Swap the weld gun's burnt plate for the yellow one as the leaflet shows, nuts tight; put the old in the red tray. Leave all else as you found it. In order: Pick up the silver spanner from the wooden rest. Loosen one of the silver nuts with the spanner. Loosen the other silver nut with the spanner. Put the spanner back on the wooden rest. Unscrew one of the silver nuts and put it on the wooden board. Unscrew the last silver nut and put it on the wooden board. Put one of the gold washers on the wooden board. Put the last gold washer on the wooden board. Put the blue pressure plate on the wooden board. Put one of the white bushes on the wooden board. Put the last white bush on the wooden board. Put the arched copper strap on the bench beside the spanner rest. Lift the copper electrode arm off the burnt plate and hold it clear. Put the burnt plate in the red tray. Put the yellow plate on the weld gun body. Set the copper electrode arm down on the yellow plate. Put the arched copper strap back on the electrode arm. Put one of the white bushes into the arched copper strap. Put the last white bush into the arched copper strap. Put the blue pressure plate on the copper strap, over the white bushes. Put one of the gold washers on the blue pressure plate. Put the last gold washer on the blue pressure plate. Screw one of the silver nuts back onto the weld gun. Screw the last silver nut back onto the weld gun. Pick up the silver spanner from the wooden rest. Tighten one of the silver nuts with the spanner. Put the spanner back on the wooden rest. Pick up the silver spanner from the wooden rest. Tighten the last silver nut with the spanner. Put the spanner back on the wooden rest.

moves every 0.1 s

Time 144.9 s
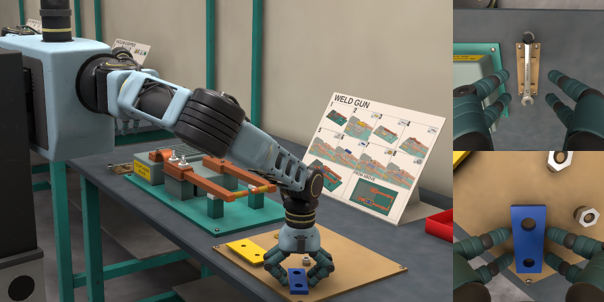C516 R536656542500600500600500495039t519472612i519528612m481528612r481473612e491561494 L422623736501600504447497585049t519533631i519468631m481468631r481533631e351555705

R499441499t500508496i500489495m500489495r500511495
R497429503t500502498i500498498m500498498r500502498
R494424508499499501500t500502498i500497498m500497498r500502498e486500491
R488427521498497501500t500498500i500504500m500504500r500496500e497501498
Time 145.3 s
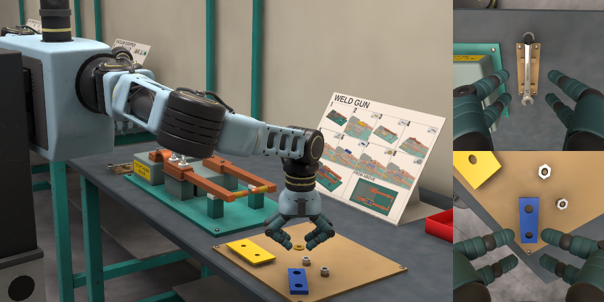C516 R535635543501600501600499495028t519477609i519521609m481521609r481479608e484561489 L421623736501600504447497585049t519533631i519468631m481468631r481533631e351555705

R481435535498494501500r500497501
R473451550497492501500m500503501
R466467561497491501500
R462482568497490501500
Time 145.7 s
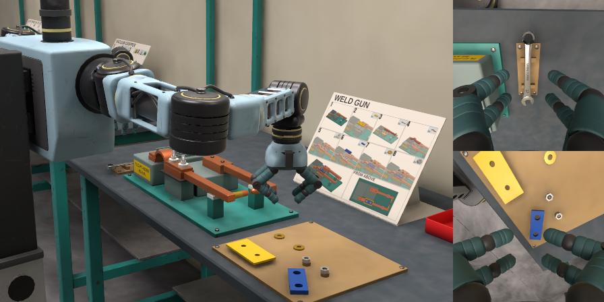C516 R528617557501600498600499503032t519476609i519524609m481524609r481476609e489560492 L422623736501600504447497585049t519533631i519468631m481468631r481533631e351555705

R460492572497489501500
R460497573497489500500
R460499574497489500500e549487565
R459499574498489500500e544484572
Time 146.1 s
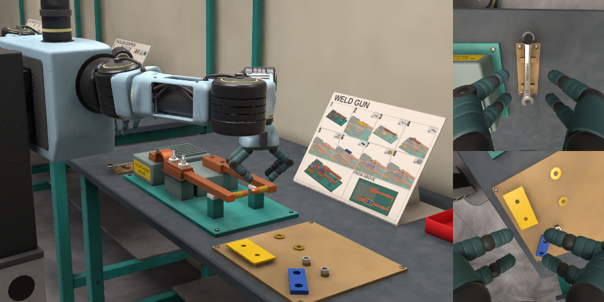C516 R516615581501600494599500515032t519476609i519524609m481524609r481476609e505556509 L422623736501600504447497585049t519533631i519468631m481468631r481533631e351555705

R459500573498489500500e537484580
R459499573498489500500e529488586
R459499573498489500500e520492589
R458499573498489500500e510494592
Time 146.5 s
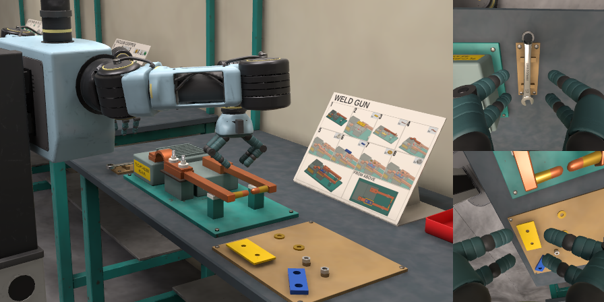C516 R503615605503599490596500527032t519476609i519524609m481524609r481476609e516552536 L421623737501600504447497585049t519533631i519468631m481468631r481533631e351555705

R459500573499489499500
R459500573499489499500
R459500573499489499500
R459499573499489499500
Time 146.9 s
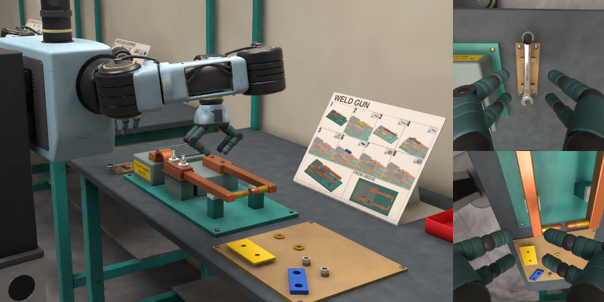C516 R491615630505599487592500538032t519476609i519524609m481524609r481476609e515551566 L421623737501600504447497585049t519533631i519468631m481468631r481533631e351555705

R459500572499489499500
R461503568499489499500
R465508561499490499500
R473516545500493499500
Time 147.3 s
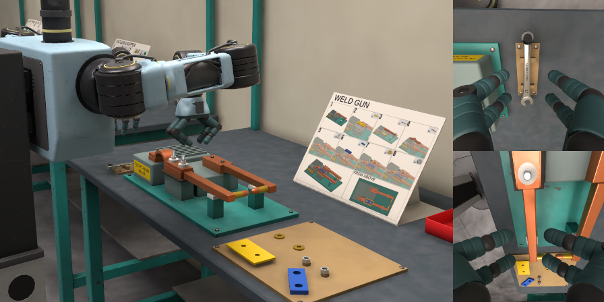C516 R479616653507599485587501549032t519476609i519524609m481524609r481476609e503553590 L421623737501600504447497585049t519533631i519468631m481468631r481533631e351555705

R482523529501495499500
R491527514
R496527505
R499519501
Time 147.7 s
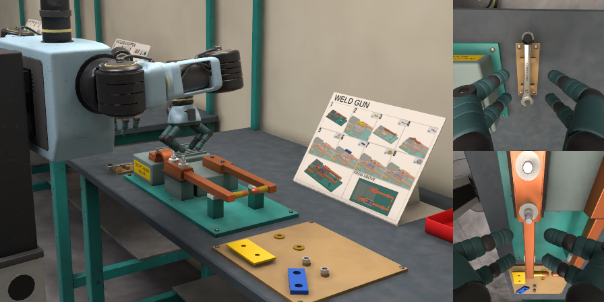C516 R474624661509598485585501553032t519476609i519524609m481524609r481476609e496557598 L421623737501600504447497585049t519533631i519468631m481468631r481533631e351555705

R499510500
hold
hold
hold
